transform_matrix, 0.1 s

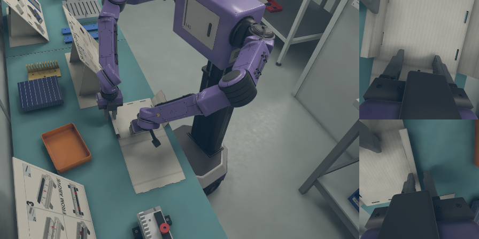R 542 -14 899, 6 -2 -100, 96 -28 6, 22. L 463 91 870, -12 -49 -87, -97 24 0, 66. Base. Camera 877 742 1820, -46 -47 -75, -79 61 10
right matrix: 0.284 0.957 0.061 0.542 0.959 -0.283 -0.019 -0.014 -0.001 0.064 -0.998 0.899; gripper: 0.022
left matrix: -0.214 -0.970 -0.119 0.463 -0.839 0.245 -0.487 0.091 0.501 -0.004 -0.865 0.870; gripper: 0.066
base: 0.000 0.000 0.000

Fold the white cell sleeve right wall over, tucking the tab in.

right matrix: 0.285 0.956 0.064 0.547 0.959 -0.284 -0.023 -0.014 -0.004 0.068 -0.998 0.884
left matrix: -0.213 -0.969 -0.122 0.464 -0.838 0.245 -0.487 0.091 0.502 -0.002 -0.865 0.860
